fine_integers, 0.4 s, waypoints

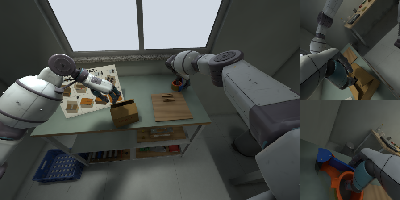R 843 -489 882, 0 0 -100, -45 -89 0, 36, tips 21 29 153, 33 86 154, 9 85 155. L 617 89 1072, 18 -9 -98, 26 96 -4, 17, tips 22 -39 154, 30 -77 155, 6 -76 155. Base. Head -14 46. Camera 161 -20 1499, 68 -17 -72, -25 -97 0
84337,-48928,88241,-30518,7276,11,3619,2148,2904,15338,3348,8583,15448,940,8544,15450,61675,8912,107197,3808,29260,-955,1656,2150,-3943,15356,2972,-7650,15484,626,-7628,15459,0,0,0,-2506,7998

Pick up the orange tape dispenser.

84336,-48915,88280,-30517,7277,10,2238,2156,3633,15342,3348,7918,15449,939,7731,15452,61680,8908,107200,3807,29260,-954,1666,2175,-3883,15286,2969,-7596,15409,625,-7619,15461,-10,-1,-1,-2510,7978
